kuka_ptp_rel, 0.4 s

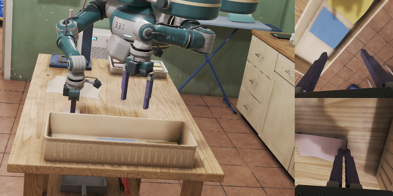R joints 69 4 -95 65 -104 84 -70, 333 -40 34, -12 -12 -99, 72 67 -17, 5. L joints 93 51 -85 81 91 -98 30, 392 282 227, 0 0 -100, 0 100 0, 80. Torso joints 653. Camera 1497 1075 752, -78 -52 -35, -60 79 14

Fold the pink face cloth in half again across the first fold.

R: PTP_REL {A1 1.46, A2 5.99, A3 0.87, A4 11.76, A5 -2.03, A6 -1.94, A7 5.38}
R: GRIP(4.1)
L: PTP_REL {A1 0.00, A2 0.02, A3 -0.01, A4 -0.02, A5 -0.02, A6 0.00, A7 -0.05}
